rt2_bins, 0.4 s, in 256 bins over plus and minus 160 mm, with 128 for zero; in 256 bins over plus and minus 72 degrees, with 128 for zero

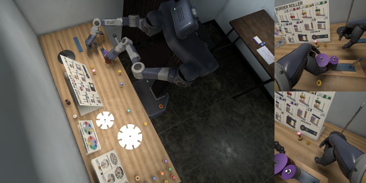R 477 -425 102, -5 42 -91, 99 12 0, 25, tips 14 19 124, 15 75 126, 7 44 74, -10 40 66, -22 39 60. L 382 -324 110, 16 -39 -91, -93 -38 0, 33, tips 15 -14 124, 15 -79 125, 6 -45 63, -10 -43 56, -22 -41 51. Base. Camera 656 431 1393, -26 -26 -93, -89 44 13

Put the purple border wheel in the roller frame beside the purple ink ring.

0 128 128 128 128 128 128 189 128 128 128 128 128 128 128 128 128 128 128 128 128 128 128 128 128 128 128 128 128 169 128 137 129 127 121 129 128 128 128 128 128 128 127 128 128 128 128 128
